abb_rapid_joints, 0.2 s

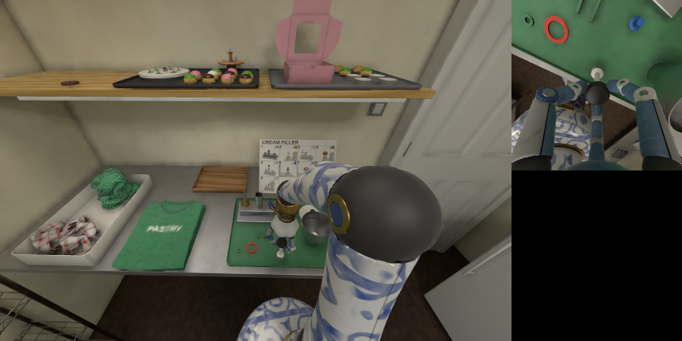R joints 13 6 10 131 -1 43 99, 378 -19 111, 0 0 -100, -19 -98 0, 34, tips 0 -24 147, 22 13 147, -21 13 147. Torso joints 522. Base. Camera 26 137 721, 79 -13 -60, -16 -99 0
MoveAbsJ [13.2,6.0,10.2,130.9,-1.4,43.1,98.7], vmax, fine, tool0;
g_MoveTo 33.7;
Set_thumb [0.0,-24.0,146.9];
Set_index [22.4,12.8,147.2];
Set_middle [-21.3,12.6,147.4];
Set_torso [521.6];
Set_base [0.0,0.0,0.0];

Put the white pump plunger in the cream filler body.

g_MoveTo 17.7;
Set_thumb [0.0,-15.6,142.9];
Set_index [10.0,5.8,141.2];
Set_middle [-8.9,5.2,140.9];
